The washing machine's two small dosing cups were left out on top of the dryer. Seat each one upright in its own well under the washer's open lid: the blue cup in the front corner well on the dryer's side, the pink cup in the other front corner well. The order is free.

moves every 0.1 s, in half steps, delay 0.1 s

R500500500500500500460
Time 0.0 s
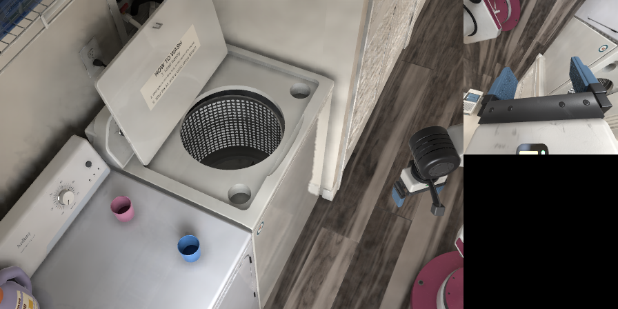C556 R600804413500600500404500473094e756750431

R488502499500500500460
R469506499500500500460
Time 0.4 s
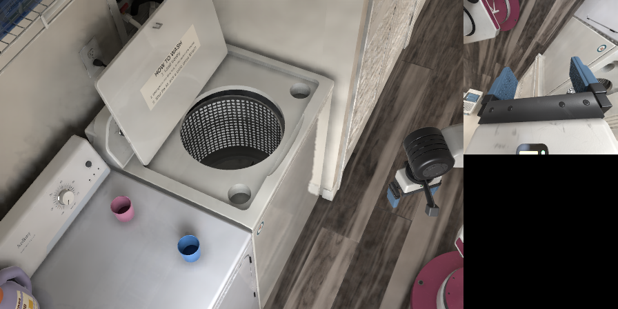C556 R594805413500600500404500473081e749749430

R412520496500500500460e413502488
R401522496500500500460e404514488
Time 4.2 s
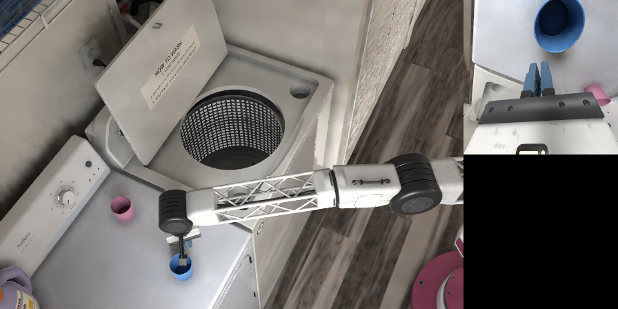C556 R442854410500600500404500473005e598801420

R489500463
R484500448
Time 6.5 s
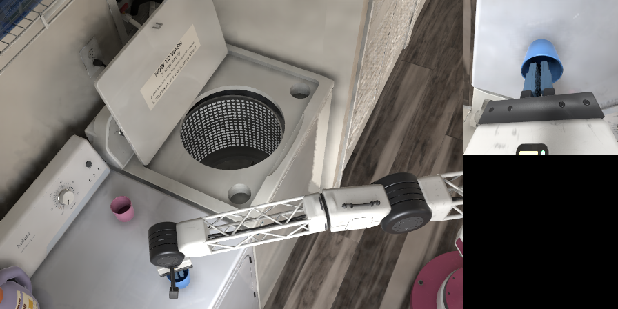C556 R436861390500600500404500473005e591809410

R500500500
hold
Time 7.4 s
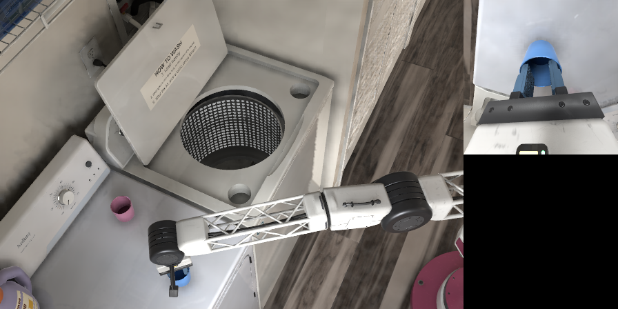C556 R436857391500600500404500473029e592806411

R536446556
R548466577e552426540
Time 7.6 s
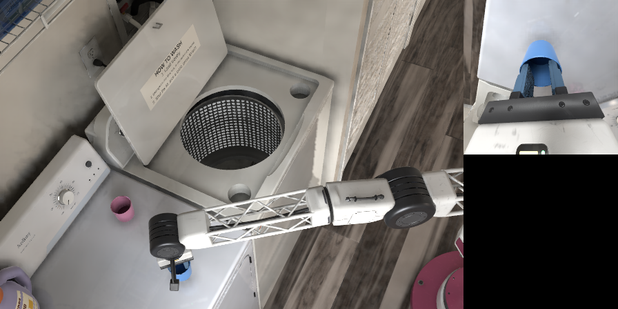C556 R439850395500600500404500473029e596799414

R556484591e559418545
R563492594
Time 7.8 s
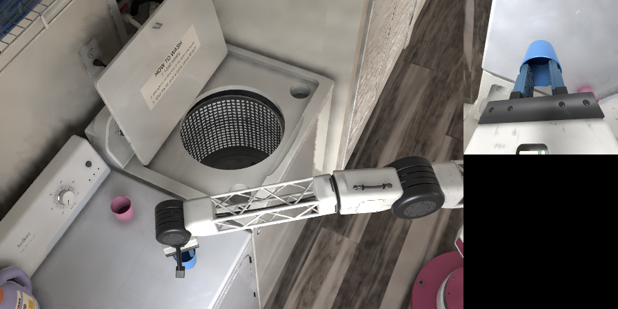C556 R444847404500600500404500473030e602790418

R564500593
R564500593
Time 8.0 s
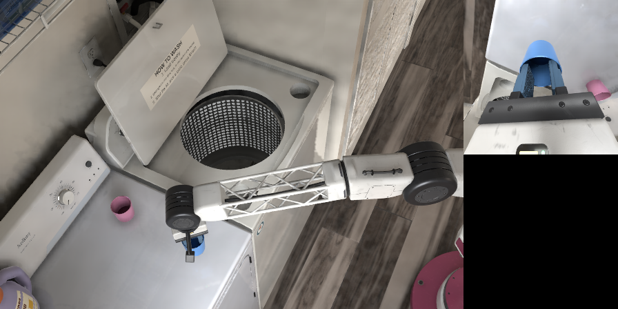C556 R451847414500600500404500473030e609784423

R563502592
R564502593
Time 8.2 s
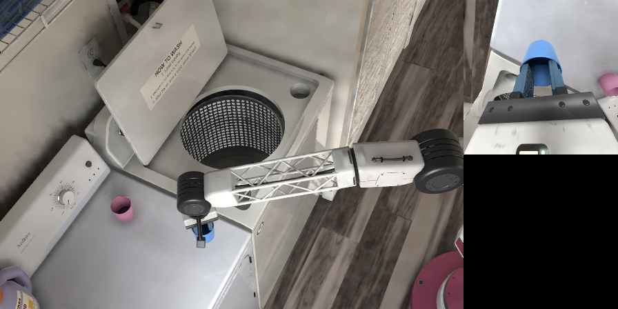C556 R457847422500600500404499473030e613781425

R562500592
R559500592e551472538
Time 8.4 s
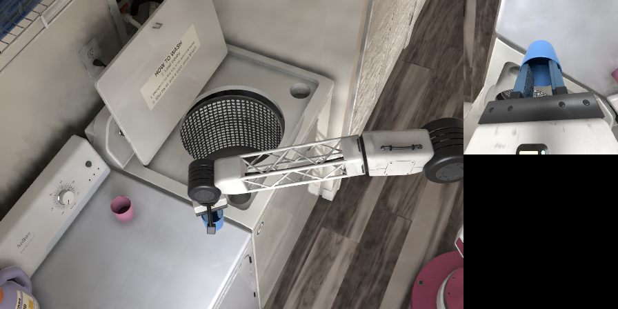C556 R465848434500600500404499473030e622774432

R559510592
R557516588
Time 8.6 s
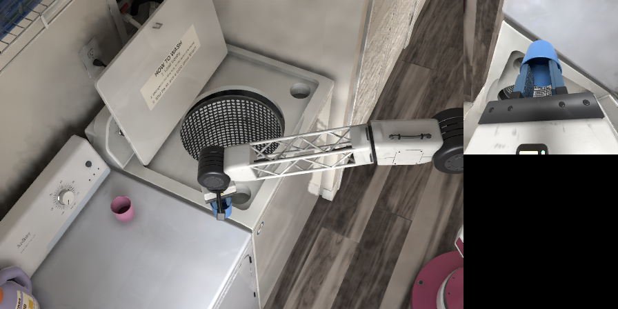C556 R472848444500600500404500473030e627771436

R549520576
R538522562
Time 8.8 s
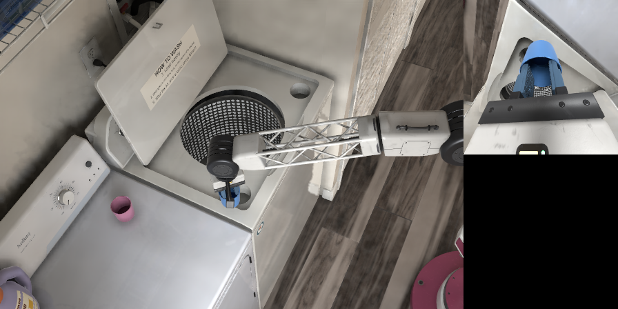C556 R478850453500600500404500473030e632769439

R527522543
R518518529
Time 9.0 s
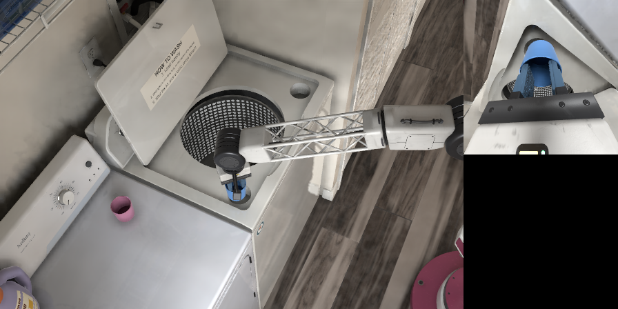C556 R482852459500600500404500473030e634768441

R509510514
R502502504
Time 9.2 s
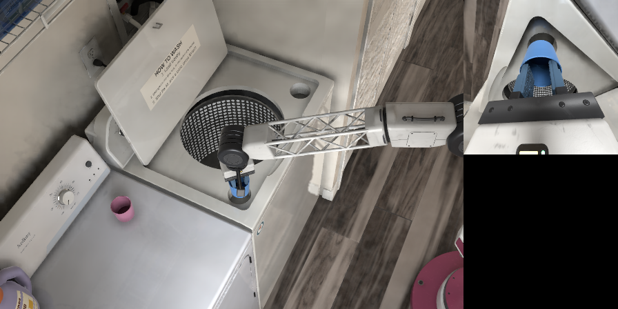C556 R483855462500600500404500473030e634768441

hold
hold
hold
